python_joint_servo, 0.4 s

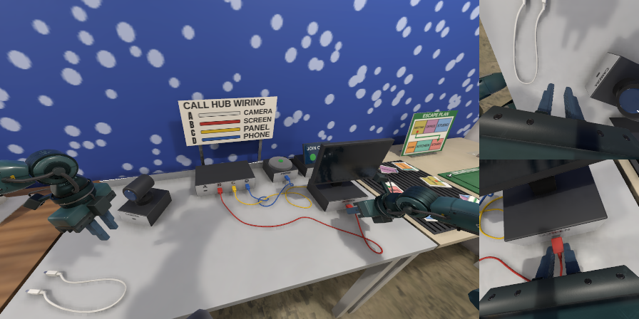R joints 85 98 -109 108 -111 34 23, 419 -508 35, 57 -2 -82, -4 -100 0, 19. L joints 111 57 -119 105 -77 75 -63, 444 273 115, -2 -9 -100, 96 -26 0, 21. Torso joints 353. Base. Camera 116 -18 503, 83 -17 -53, -20 -98 0
right.servo_j([1.491, 1.706, -1.905, 1.882, -1.935, 0.592, 0.401])
right.gripper.move(0.019)
left.servo_j([1.945, 0.998, -2.070, 1.829, -1.336, 1.303, -1.094])
left.gripper.move(0.021)
torso.move(0.353)
base.move(0.000, 0.000, 0.000)

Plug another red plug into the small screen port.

right.servo_j([1.490, 1.684, -1.905, 1.862, -1.931, 0.586, 0.402])
right.gripper.move(0.000)
left.servo_j([1.944, 0.996, -2.070, 1.826, -1.335, 1.303, -1.095])
